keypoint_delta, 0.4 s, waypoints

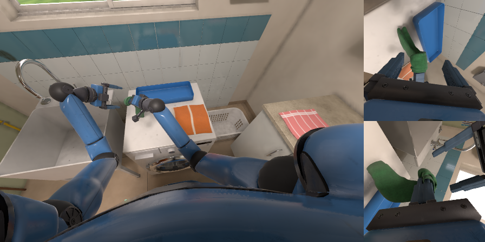R -289 517 465, -78 39 49, -52 -84 -17, 4. L -347 482 463, 44 70 56, 23 -69 69, 94. Base. Camera 1574, 0 84 54, 100 0 0

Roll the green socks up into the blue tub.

R489499485521483537519517518 L486514495546497466476502520 B500500500
